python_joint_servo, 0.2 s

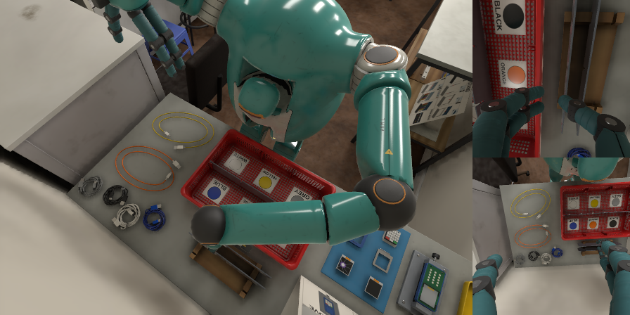R joints 128 63 -66 93 129 -115 -19, 341 -148 1311, 0 0 -100, 0 100 0, 126, tips 0 -75 146, 12 74 147, -12 74 147. L joints 95 44 -87 82 -77 82 56, 487 115 931, -12 0 -99, 99 1 -12, 18, tips 0 18 145, 12 -17 146, -12 -17 147. Torso joints 486. Base. Camera 558 209 1620, -37 -26 -89, -56 83 -1
right.servo_j([2.229, 1.091, -1.159, 1.622, 2.256, -2.014, -0.334])
right.gripper.move(0.126)
right.move_thumb(0.000, -0.075, 0.146)
right.move_index(0.012, 0.074, 0.147)
right.move_middle(-0.012, 0.074, 0.147)
left.servo_j([1.654, 0.768, -1.515, 1.437, -1.345, 1.425, 0.977])
left.gripper.move(0.018)
left.move_thumb(0.000, 0.018, 0.145)
left.move_index(0.012, -0.017, 0.146)
left.move_middle(-0.012, -0.017, 0.147)
torso.move(0.486)
base.move(0.000, 0.000, 0.000)

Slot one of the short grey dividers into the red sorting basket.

right.servo_j([2.230, 1.092, -1.159, 1.623, 2.258, -2.013, -0.332])
left.servo_j([1.629, 0.712, -1.523, 1.320, -1.365, 1.411, 0.912])
left.move_index(0.012, -0.018, 0.146)
left.move_middle(-0.012, -0.017, 0.146)
